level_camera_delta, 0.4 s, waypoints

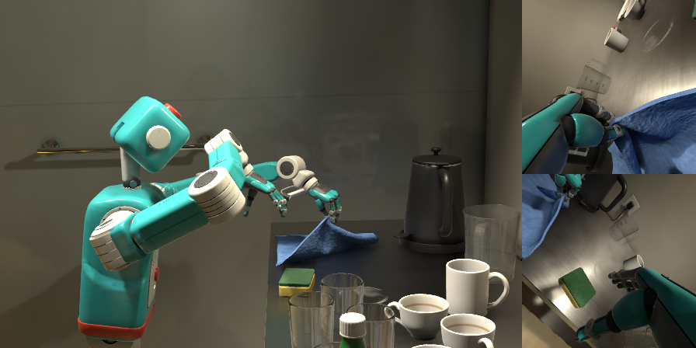R -7 395 1484, 0 100 0, 100 0 -3, 63, tips 10 -8 81, 14 69 82, 3 70 83, -8 70 80, -19 69 68. L 156 470 1681, 29 96 -3, -75 24 61, 0, tips 10 -22 84, 13 -32 82, 2 -31 84, -8 -28 80, -18 -30 72. Camera 564, -1 21 98, 100 3 0

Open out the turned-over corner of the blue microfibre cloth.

R500500500500500500500 L494488485527549509500t501479491i500510495m501506497r500500500l500500500
